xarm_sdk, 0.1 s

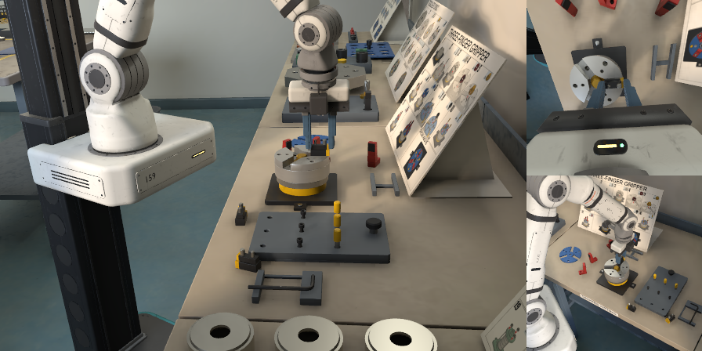R 488 120 107, -6 12 -99, 89 46 0, 33. Base. Camera 981 -771 468, -53 75 -39, 83 56 -5
arm.set_servo_cartesian([488.5, 120.2, 106.5, 179.9, -7.9, 117.4])
arm.set_gripper_position(258)
base.move(0.0, 0.0, 0.0)

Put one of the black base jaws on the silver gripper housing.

arm.set_servo_cartesian([489.4, 119.1, 102.1, 179.9, -10.1, 117.4])
arm.set_gripper_position(171)
